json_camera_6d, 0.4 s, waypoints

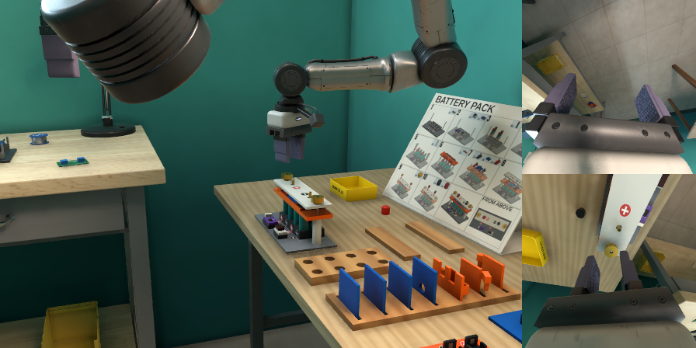R 66 -44 1232, 1 96 27, -73 19 -66, 34. L -229 -143 701, 1 96 27, -23 26 -94, 94. Base. Camera 439, -1 -96 -26
{"right": {"position": [0.066, -0.044, 1.232], "rotation": [0.683, 0.188, -0.706, -0.730, 0.191, -0.656], "gripper": 0.034}, "left": {"position": [-0.229, -0.143, 0.701], "rotation": [0.974, 0.047, -0.223, -0.227, 0.261, -0.938], "gripper": 0.094}, "base": [0.000, 0.000, 0.000]}

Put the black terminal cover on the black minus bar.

{"right": {"position": [0.118, -0.031, 1.233], "rotation": [0.901, 0.108, -0.420, -0.433, 0.246, -0.867], "gripper": 0.034}, "left": {"position": [-0.228, -0.143, 0.701], "rotation": [0.974, 0.047, -0.223, -0.227, 0.261, -0.938], "gripper": 0.094}, "base": [0.000, 0.000, 0.000]}
